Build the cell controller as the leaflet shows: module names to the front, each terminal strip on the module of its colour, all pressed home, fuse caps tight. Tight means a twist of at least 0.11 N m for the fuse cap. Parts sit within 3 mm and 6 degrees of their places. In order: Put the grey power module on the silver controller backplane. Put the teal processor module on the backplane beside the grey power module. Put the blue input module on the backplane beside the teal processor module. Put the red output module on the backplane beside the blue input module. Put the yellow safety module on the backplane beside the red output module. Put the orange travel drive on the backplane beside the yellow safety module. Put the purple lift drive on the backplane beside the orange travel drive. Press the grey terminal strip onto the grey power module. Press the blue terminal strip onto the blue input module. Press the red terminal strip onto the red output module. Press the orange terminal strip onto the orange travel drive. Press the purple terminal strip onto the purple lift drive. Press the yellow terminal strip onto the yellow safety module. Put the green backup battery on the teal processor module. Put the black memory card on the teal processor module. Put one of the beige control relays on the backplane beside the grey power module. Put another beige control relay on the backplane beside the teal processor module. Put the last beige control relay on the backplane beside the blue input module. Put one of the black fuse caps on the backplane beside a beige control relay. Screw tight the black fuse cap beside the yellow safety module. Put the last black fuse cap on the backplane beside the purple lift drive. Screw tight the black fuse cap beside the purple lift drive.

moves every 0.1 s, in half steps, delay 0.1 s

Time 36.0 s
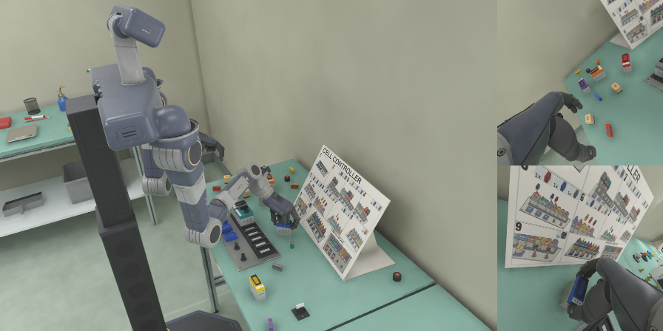C529 R511734555500600500592500462051t515515624i524580625m506580625r490540564l479539558e447691497 L439709644500600500405500470074t515498624i524409625m506409625r490460566l479460559e397691573

Rt503539488i498477496m499478494r500500497l501501498
Rt503538489m500479495r500500497l501501498
Rt502535490i499479496m500481495r500500497l500501498
Rt502530492i499483497m500484496l500500498
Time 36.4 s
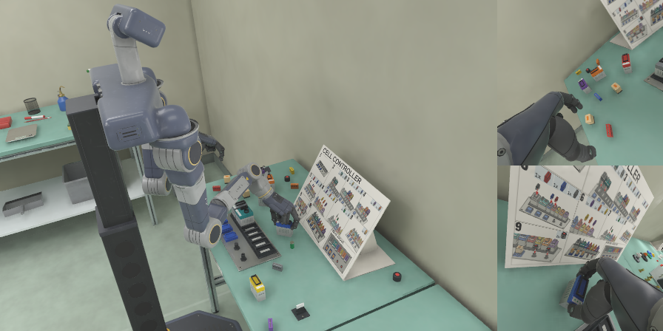C529 R511734555500600500592500462050t515515625i523580625m506580625r490540560l479540555e447691497 L439709644500600500405500470074t515498624i524409625m506409625r490460566l479460559e397691573

Rt501525495i499486498m500487497r500501497l500500498
R499488498t501519497i499489499m500490498l500501498
R497470500t501517497i499490499m500491498l500501498
R484454502500490500500t501517497i500491499r499501499
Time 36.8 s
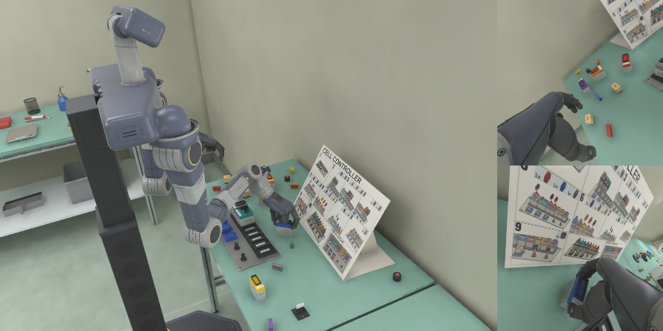C529 R511733555500600500592501462051t515514625i524579625m506580625r490541557l479541552e447691497 L439709644500600500405500470074t515498624i524409625m506409625r490460566l479460559e397691573

R464442505500472500500t501520497i499489499m500490498
R443444510500456500500t502528495i499486498m499486497r500502499
R428454513500446500500t502533492i498483497m499484496
R417470516500442500500t502534492
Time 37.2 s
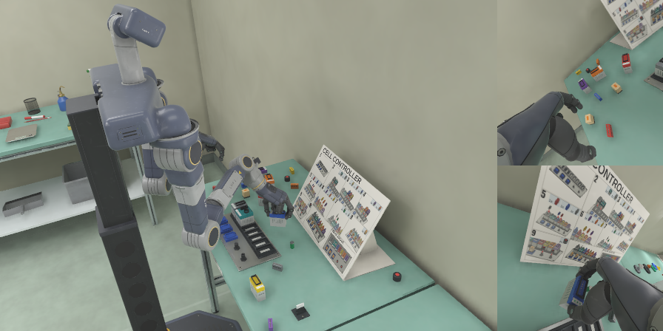C529 R502721557500600500599500485051t515514624i524579626m506579625r490542556l478541551e444691490 L439709644500600500405500470074t515498624i524409625m506409625r490460566l479460559e397691573

R414484519500442500500t502533492
R419502518500446500500
R428518513500450500500t503531492i499484497m500485496
R447530509501462502500t503530493i499485497m500486496
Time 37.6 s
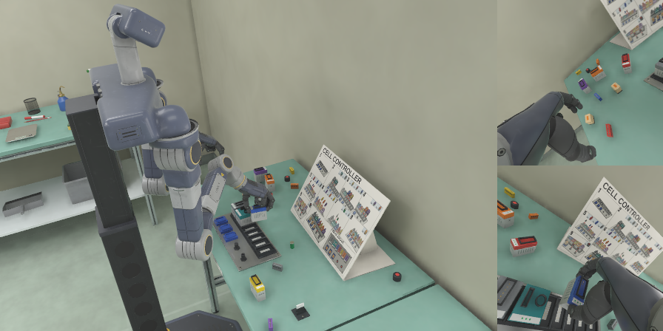C529 R484720561500600500596500527050t514514624i523579625m506579625r490543556l478541551e441691479 L439709644500600500405500470074t515498624i524409625m506409625r490460566l479460559e397691573

R469536505501480502500t502528494i499486498m500486497
R486532501t502527495m500487497
Rt502525495i499487498
R499502498t502524495m499488497
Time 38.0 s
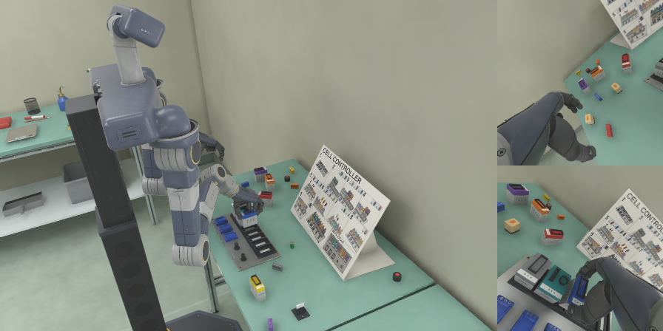C529 R478727563499600500592501540051t514514624i524579625m507579625r490543556l478541551e441691476 L439709644500600500405500470074t515498624i524409625m506409625r490460566l479460559e397691573

Ri499488498
Rt502523496
Rt502525495i499487498
Rt503527495m500487497
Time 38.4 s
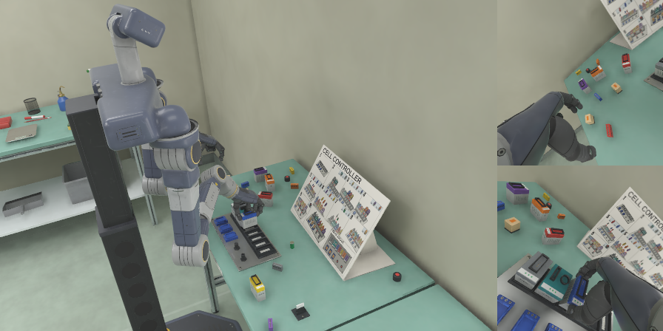C529 R478727563499600500592501540051t515514624i524579625m506579625r490543556l478541551e441691476 L439709644500600500405500470074t515498624i524409625m506409625r490460566l479460559e397691573

Ri499486498
hold
R497502500499500498500
R498510501496502498500
R498514501496504498500
R498516501
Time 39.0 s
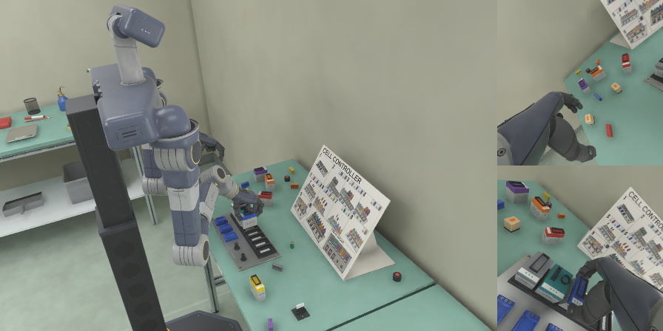C529 R478728563500600498592501539051t515514624i524579625m506579625r490543556l478541551e441691477 L439709644500600500405500470074t515498624i524409625m506409625r490460566l479460559e397691573

R497514500
R498514497
R499518496
R499524496
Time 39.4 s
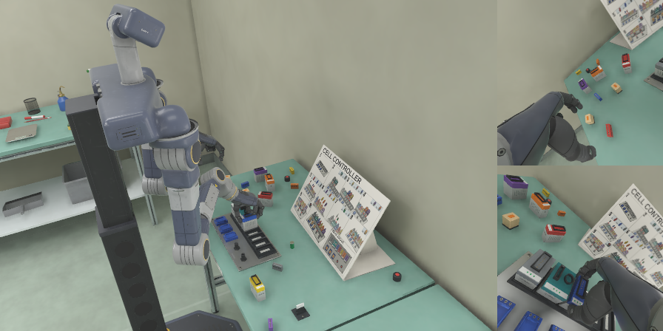C529 R478730563501600498592500538050t515514624i524579625m506579625r490543556l478541551e441691477 L439709644500600500405500470074t515498624i524409625m506409625r490460566l479460559e397691573

R499528496
R501532494t502529494m500487497
R501528494t503530494i499485498
Rt503532493m500486497
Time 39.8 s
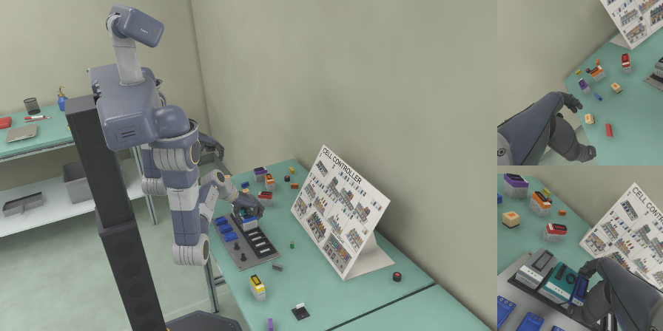C529 R478732564501600499593500538050t514513624i524578625m506578624r490543556l478541551e441691477 L438709644500600500405500470074t515498624i524409625m506409625r490460566l479460559e397691573

Rt503534492i499484497
Rm499485497
hold
R498522494t502518498i499492499m500493499
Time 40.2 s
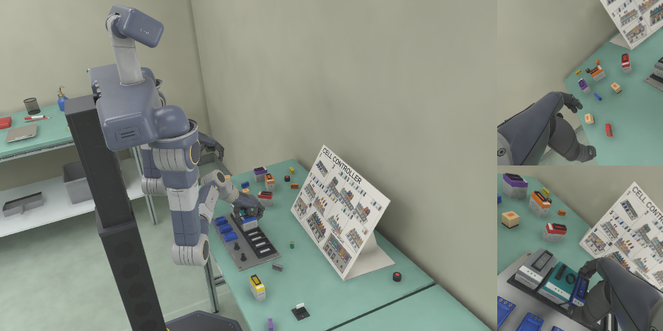C529 R478732564501600499593499538050t514513624i524577625m506578624r490543556l478541551e441691477 L438709644500600500405500470074t515498624i524409625m506409625r490460566l479460559e397691573

R498516494t501500500i500501500m501500500
R498512494t500499500i500502500m501502500
R499504496t500498500i500503500m500502500
R498492497t500497500i500503500m500503500
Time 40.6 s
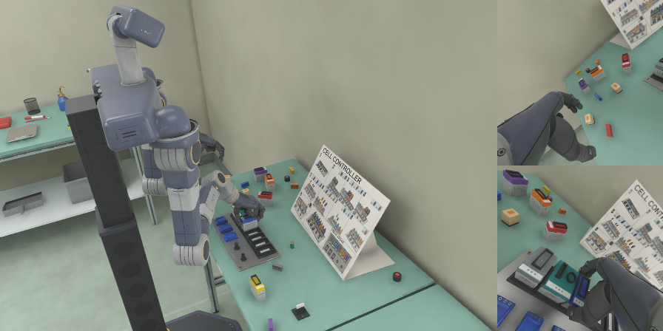C529 R478733563500600498593501538055t514510624i524580625m507580624r490543556l478541551e441691476 L439709644500600500405500470074t515498624i524409625m506409625r490460566l479460559e397691573

R498488497t500493500i500508500m500507500r500499502l500499502
R499478498t501491500i500510500m500510500r500498504l500499504
R501458502t501494500m500508501r500499503l500499503
R505446516500506500500r500499506l501499505
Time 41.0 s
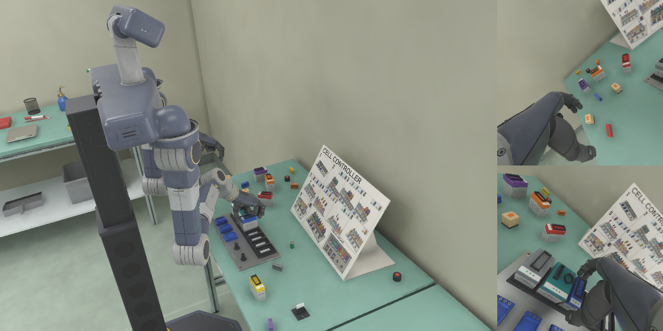C529 R478728563500600498593500538073t515502624i524590625m507590625r490541560l478540554e441691477 L439709644500600500405500470074t515498624i524409625m506409625r490460566l479460559e397691573

R513448538500518500500
R520458555502530499500r500499505l501499504
R526472565502534499500l500500502
R528484571501536502500l500500501
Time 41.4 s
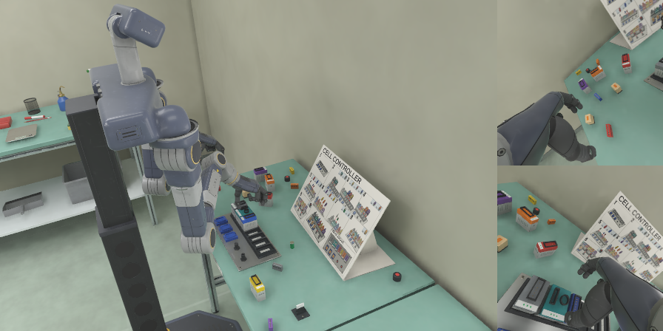C529 R483719575500600499598500520075t515502624i524591625m507591625r490540565l479539559e446691495 L439709644500600500405500470074t515498624i524409625m506409625r490460566l479460559e397691573

R529490573501538502500e514476607
R529496573502536499500
R528502571502536499500
R529508570502536499500
